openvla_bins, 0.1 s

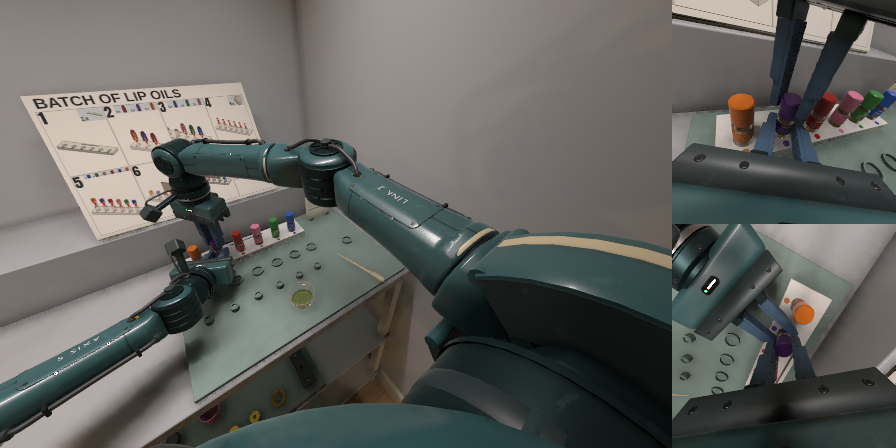R -298 41 550, 0 79 61, -95 -19 24, 22. L -298 75 572, -16 -33 93, 99 -10 13, 21. Base. Head -37 38. Camera 455, 0 -79 -61

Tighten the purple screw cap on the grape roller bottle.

128 128 128 128 158 151 31 128 128 128 128 128 128 30 128 128 128 128 128
